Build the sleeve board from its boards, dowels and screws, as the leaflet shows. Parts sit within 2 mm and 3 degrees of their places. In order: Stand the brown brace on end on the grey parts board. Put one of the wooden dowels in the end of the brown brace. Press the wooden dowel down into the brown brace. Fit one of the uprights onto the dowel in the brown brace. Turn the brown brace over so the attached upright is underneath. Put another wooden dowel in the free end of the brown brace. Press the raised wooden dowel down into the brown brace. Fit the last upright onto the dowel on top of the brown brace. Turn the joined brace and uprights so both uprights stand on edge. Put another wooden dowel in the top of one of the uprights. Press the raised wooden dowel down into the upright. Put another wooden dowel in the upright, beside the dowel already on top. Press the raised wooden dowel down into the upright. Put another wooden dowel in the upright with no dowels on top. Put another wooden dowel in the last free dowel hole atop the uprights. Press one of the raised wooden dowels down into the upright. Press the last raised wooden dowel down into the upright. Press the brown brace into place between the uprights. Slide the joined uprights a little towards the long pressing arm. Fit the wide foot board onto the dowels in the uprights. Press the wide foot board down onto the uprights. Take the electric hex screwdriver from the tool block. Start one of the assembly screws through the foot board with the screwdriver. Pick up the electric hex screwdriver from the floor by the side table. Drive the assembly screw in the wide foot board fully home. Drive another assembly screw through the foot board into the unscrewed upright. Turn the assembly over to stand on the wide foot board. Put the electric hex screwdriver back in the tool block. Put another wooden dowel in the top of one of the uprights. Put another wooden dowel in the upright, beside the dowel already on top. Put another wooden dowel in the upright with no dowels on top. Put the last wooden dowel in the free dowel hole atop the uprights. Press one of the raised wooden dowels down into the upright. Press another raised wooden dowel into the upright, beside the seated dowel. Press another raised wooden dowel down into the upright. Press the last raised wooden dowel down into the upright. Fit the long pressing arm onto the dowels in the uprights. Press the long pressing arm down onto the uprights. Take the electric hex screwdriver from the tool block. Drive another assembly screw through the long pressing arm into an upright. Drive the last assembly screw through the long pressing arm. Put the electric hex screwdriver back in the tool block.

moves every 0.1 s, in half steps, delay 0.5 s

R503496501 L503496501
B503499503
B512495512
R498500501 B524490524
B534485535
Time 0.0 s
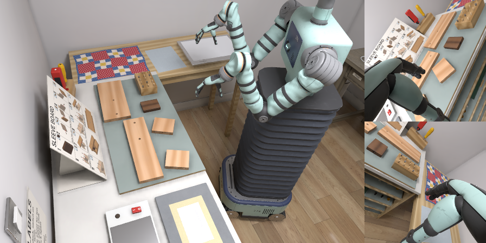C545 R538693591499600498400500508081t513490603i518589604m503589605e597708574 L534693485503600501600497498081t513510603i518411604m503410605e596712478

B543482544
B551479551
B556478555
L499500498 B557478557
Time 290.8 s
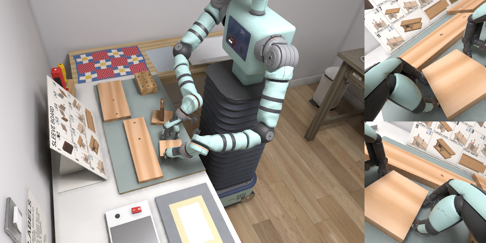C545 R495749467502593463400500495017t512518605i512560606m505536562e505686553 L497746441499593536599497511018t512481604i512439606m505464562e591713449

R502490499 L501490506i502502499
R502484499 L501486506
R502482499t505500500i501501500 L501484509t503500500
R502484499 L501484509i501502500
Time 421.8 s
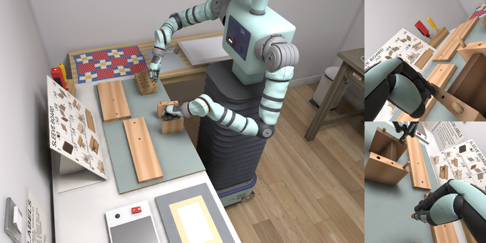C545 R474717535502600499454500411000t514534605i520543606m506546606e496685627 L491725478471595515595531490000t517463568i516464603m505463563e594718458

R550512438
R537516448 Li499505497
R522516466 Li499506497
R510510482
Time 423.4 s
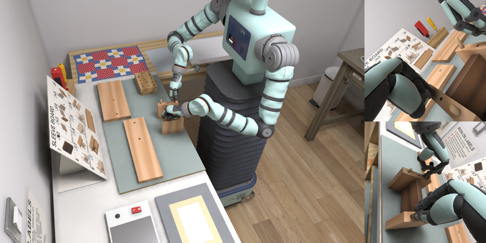C545 R497721510502600498455499411000t514535605i520542605m505546606e496696600 L491725479471595515595530490000t517463568i516468601m505463563e594718459

R501498495
R500500493 Li498500500
Li499499500
R502502499
R502504499 Li498499500
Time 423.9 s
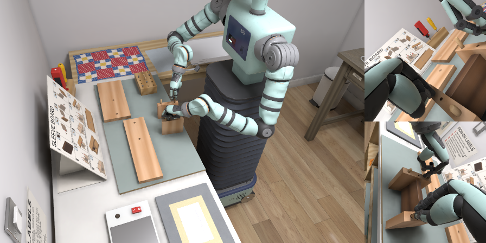C545 R497721510502600499455499411000t514534605i520542605m505546606e496696600 L491725479471595515595530490000t517463568i517468601m505463563e594718459

R499504498
R499504498
R499504498
hold
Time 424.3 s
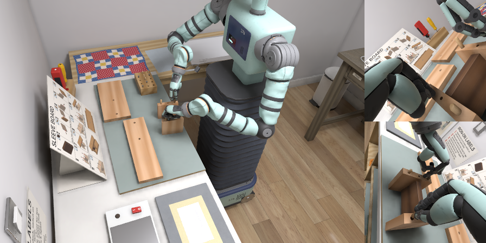C545 R497722509502600499455500411000t514535605i520542605m505546606e497696600 L491725479471595515595530490000t517463568i516467601m505463563e594718459

Li499500500
hold
hold
R500496500 Li499501500
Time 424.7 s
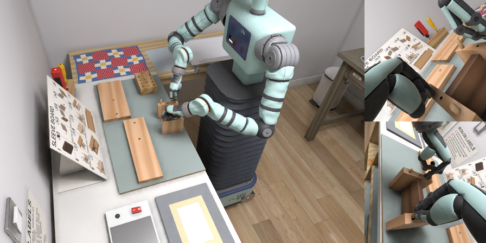C545 R497723509502600498455499411000t514535604i520542605m505546606e497697600 L491725479471595515595530490000t517463568i516467601m505463563e594718459

R500492500
R500492500
R499494503
R499496503
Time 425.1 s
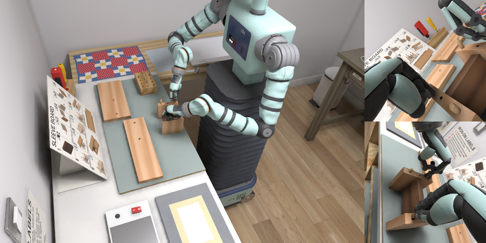C545 R497723509502600498455499411000t514535604i520542605m505546606e497697600 L491725479471595515595530490000t517463568i516467601m505463563e594718459

hold
R500502500 Li499499500
R499504498
R501504497 Li498498500
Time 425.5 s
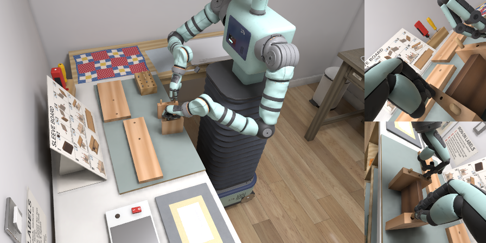C545 R497722509502600498455499411000t514535604i520542605m505546606e497696600 L491725479471595515595530490000t517463567i516467601m505463563e594718459

R501504497
R499504498 Li498498501
R500502500
Li498499501
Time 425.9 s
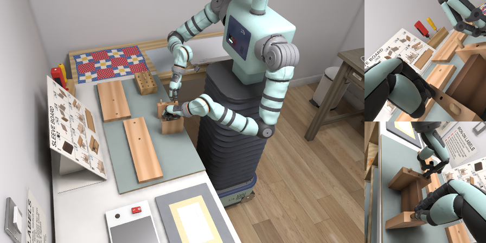C545 R496722510502600499455499411000t514535604i520542605m505546606e497696601 L491725479471595515595530490000t517463567i516467601m505463563e594718459

hold
hold
hold
hold
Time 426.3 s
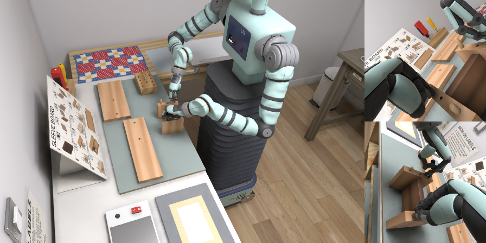C545 R496724509502600499455499411000t514535604i520542605m505546606e497697601 L491725479471595515595530490000t517463568i516467601m505463563e594718459

R499500498
hold
hold
hold
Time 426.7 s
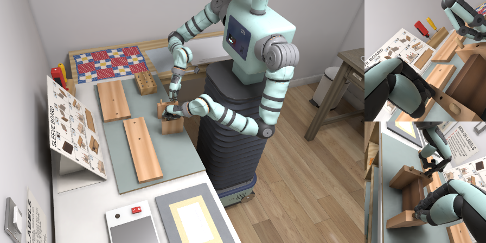C545 R496724510502600499455499411000t514535604i520542605m505546606e497697601 L491725479471595515595530490000t517463568i516467601m505463563e594718459

R502498499 Li498498501
R503500501
Li498497501
hold
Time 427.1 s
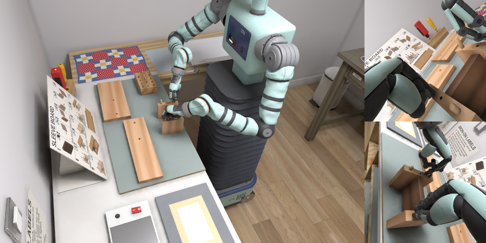C545 R496724510502600499455499411000t514535604i520542605m505546606e497697601 L491725479471595515595530490000t517463568i516467601m505463563e594718459

hold
Ri499498499 Li497497501
Rt499503499i500501500m500497498
Rt499496500i501508501m500503499
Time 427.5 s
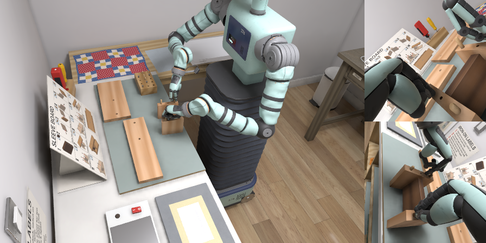C545 R496724510502600498455499411000t514535604i520542605m505546606e497697601 L491725479471595515595530490000t517463567i516467602m505463563e594718459

Rt499490500i502514501m500508499
Rt499488500i501514500m500508499
Rt499491500i500510499m500507499 Li498497501
Ri499504499m500504500
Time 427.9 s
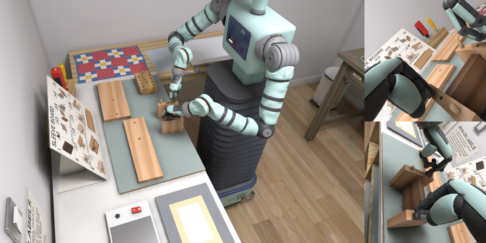C545 R497724510502600498455499411000t514535604i520542605m505546606e497697601 L491725479471595515595530490000t517463568i516466601m505463563e594718459

Ri499500500m500501500 Li498498501
hold
R499494498
R499490498i500499500 Li498499500
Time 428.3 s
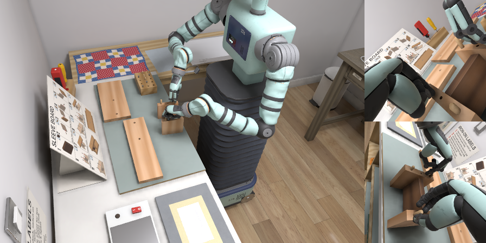C545 R497724510502600498455499411019t513524604i521556605m505555605e497697601 L491725479471595515595530490000t517463568i516466601m505463563e594718459

R502482499
R502474499
R500472500494502501500
R499476503486504504500 Li499499501
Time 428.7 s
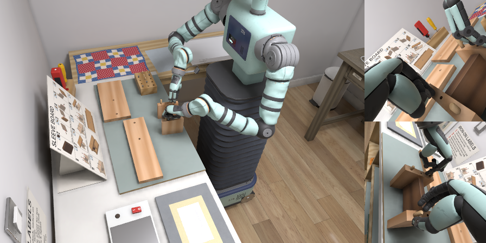C545 R497724510502600499455499411020t512524604i520556605m505555605e497697601 L491725479471595515595530490000t517463568i516466602m505463563e594718459

R500484504478504506500 Li499500501
R499492503471506506500 Li499500500
R499496503471508506500
R502496503472508507500
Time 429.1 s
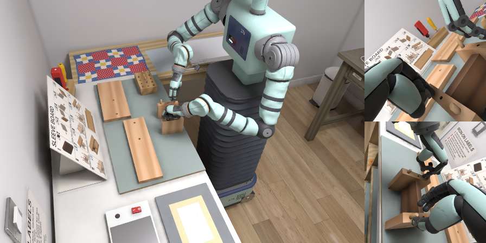C545 R497719510501600496454497411019t512523604i520555605m505555605e496696601 L491725479471595515595530490000t517463568i516466601m505463563e594718459

R501496502478506506500
R500496500486502504500
R502498499
hold
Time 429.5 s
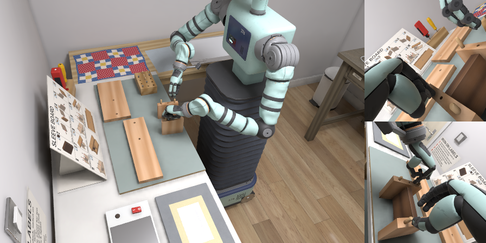C545 R496717510497597477450478416019t512523604i520555605m505555605e502701609 L491725479471595515595530490000t517463568i516467601m505463563e594718459

Li500501500
hold
Li500502500
Li500501499
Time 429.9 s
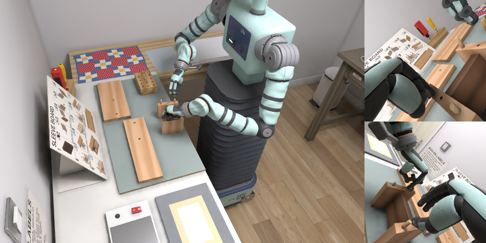C545 R496717510493594466449467420019t512523604i520555605m505555605e507704613 L491725479471595515595530490000t517463568i516466601m505463563e594718459

hold
Rt501500500i500501500 Li500501499
Rt517508499i501515501m500507502 Li499500500
R501498497498502501500t536523491i502539496m500529504
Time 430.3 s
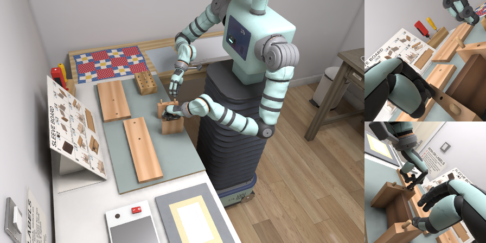C545 R497717510493594466449467420019t512523604i520555605m505555605e507704613 L491725479471595515595530490000t517463567i516467602m505463563e594718459

Rt542539478i502551487m499554495
R500496500500500500500t527548466i501547478m498561482
Rt500547464i500530480m498546478
Rt491530475i500515487
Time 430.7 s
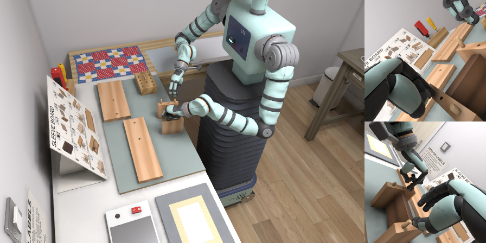C545 R496717510493594466449467420022t521526604i521563606m505559606e507704613 L491725479471595515595530490000t517463568i516467601m505463563e594718459

Rt497511489i499503497m500504496
Rt499498501i496487511m500487509 Li500501500
Rt497485509i492461523m499449517
Rt486474511i492437520m500420494
